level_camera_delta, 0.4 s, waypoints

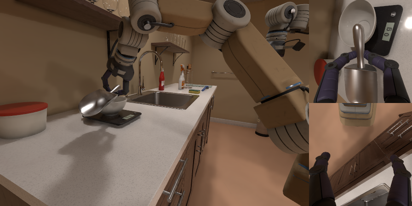R 443 42 585, 0 100 0, -94 0 -34, 126, tips 0 -74 146, 0 74 147. L -154 91 545, -40 76 51, 85 52 -11, 8, tips 0 12 145, 0 -13 145. Camera 1137, 1 23 97, 100 -3 0

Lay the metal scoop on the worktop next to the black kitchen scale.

R500500500500500500500 L594504617501509504492t500475486i500538476
